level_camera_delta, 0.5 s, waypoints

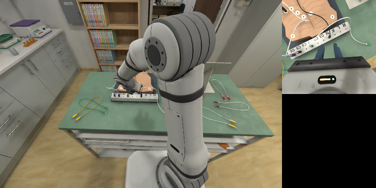R -29 540 507, 27 89 38, 91 -10 -41, 30. Base. Head 0 48. Camera 690, 0 74 67, 100 0 0

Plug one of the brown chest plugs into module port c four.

R641507500473558508500 B500500500
